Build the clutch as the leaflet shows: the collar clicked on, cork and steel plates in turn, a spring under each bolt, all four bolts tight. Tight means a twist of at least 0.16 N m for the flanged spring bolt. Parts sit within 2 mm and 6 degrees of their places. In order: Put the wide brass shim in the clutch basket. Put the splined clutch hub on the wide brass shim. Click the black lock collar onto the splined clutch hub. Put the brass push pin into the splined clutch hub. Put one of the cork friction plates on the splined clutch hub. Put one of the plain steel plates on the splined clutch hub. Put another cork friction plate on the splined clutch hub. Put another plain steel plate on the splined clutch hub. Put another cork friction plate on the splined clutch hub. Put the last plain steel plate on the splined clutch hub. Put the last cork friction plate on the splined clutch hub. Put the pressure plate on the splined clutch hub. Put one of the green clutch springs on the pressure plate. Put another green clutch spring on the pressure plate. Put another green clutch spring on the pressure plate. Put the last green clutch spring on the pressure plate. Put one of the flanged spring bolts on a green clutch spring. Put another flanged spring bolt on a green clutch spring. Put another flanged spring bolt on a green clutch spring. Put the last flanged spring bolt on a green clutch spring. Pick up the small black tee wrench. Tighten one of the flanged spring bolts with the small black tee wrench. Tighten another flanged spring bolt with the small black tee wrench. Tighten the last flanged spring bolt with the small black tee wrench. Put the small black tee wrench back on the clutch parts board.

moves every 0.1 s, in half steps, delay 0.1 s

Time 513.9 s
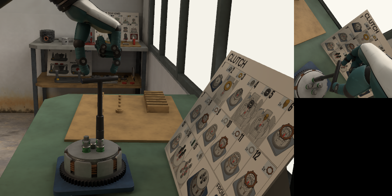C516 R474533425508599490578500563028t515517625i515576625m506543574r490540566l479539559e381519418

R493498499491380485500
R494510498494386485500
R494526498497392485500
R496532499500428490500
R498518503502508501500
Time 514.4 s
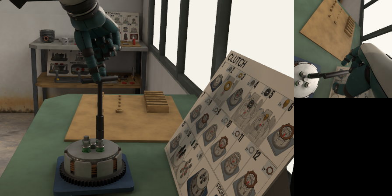C516 R473538425526597501497500600028t515517625i515576625m506543574r490540566l479539559e389509412

R499504504501578511500
R498498506505610517500
R501494506508616516500
R503496502513622516500
R504496501516624512500
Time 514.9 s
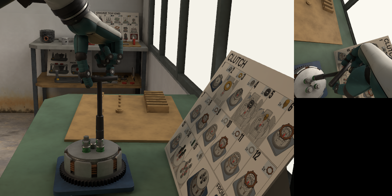C516 R473539425508599492575500566028t515517625i515576625m506543574r490540566l479539559e380519417

R503496500517624508500
R500496500518624504500
R498496499518626499500
R496496499518626497500
R494496501516626492500
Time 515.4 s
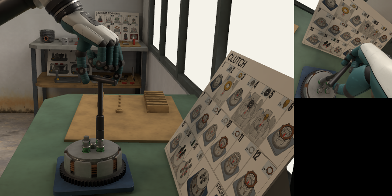C516 R474539425502600506593500463028t515517625i515576625m506543574r490540566l479539559e377524435

R494496501514626488500
R493498502511624486500
R493498502507622485500
R493496505502616484500
R495496506501614483500
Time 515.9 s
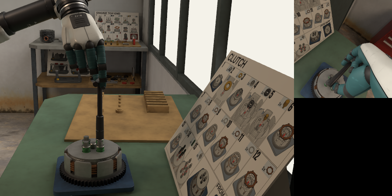C516 R473539425522597503512500401028t515517625i515576625m506543574r490540566l479539559e383519450

R496492505499552492500
R498486499498468506500
R498484496499410514500
R498480496496390518500
R501480498492386517500
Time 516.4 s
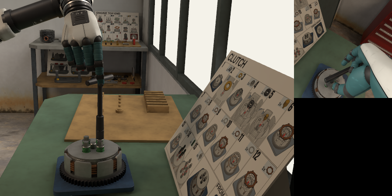C516 R473537425517598507535500406028t515517625i515576625m506543574r490540566l479539559e382521448

R503480502486380514500
R503482505484376513500
R501484506483376509500
R501488506481376505500
R498492506480376499500
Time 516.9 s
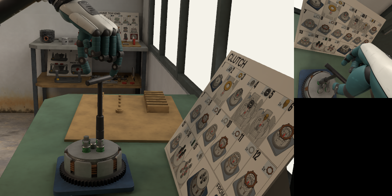C516 R474534425501600501599500487028t515517625i515576625m506543574r490540566l479539559e379523431

R496494505481374498500
R495496503482374493500
R493496502485376490500
R493498502488380486500
R493502499491382485500
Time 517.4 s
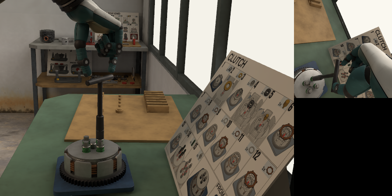C516 R473533425514599490556500583028t515517625i515576625m506543574r490540566l479539559e383516414

R494518498495388483500
R494530498498396486500
R496528499501456496500
R499510504502540507500
R498500506503596515500
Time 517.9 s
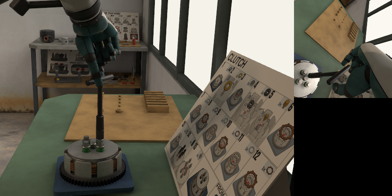C516 R474539425523597498510500600028t515517625i515576625m506543574r490540566l479539559e387511412

R498494506506616515500
R502496504509620515500
R503496502513622513500
R504496501517624511500
R503496500518626507500
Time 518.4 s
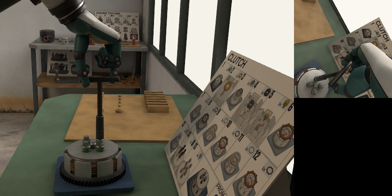C516 R473539425503600494591500541028t515517625i515576625m506543574r490540566l479539559e378522421

R498496499519626502500
R496496499518626499500
R496498499518626494500
R496498499516626490500t501501499
R494496501513626487500
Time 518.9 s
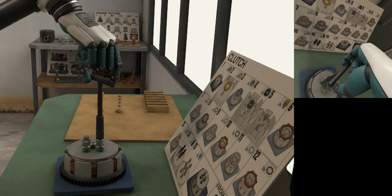C516 R473539425507599509578500437028t515517624i515576625m506543574r490540566l479539559e378524440

R495496503511624486500
R493496505507622485500
R493496505502616484500
R495494506498594486500
R498490503497520498500t501500501
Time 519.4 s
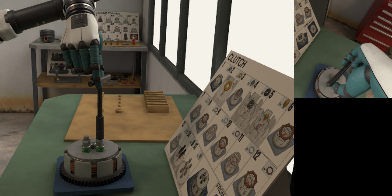C516 R473539425526596497488500401027t515518624i515576625m506543574r490540566l479539559e387516452

R498486499500442510500i499500500
R498482496498398516500t500499500
R500478497495386516500
R503480500490382515500t499500500
R503482502486380514500
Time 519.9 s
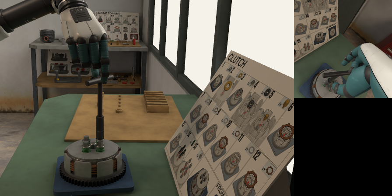C516 R473536425511599509561500420028t515517624i514577625m506543574r490540566l479539559e380522444

R502484504481376511500i501500500
R501486506481376508500
R499488504480376502500
R496492505480374499500
R493496505481374495500
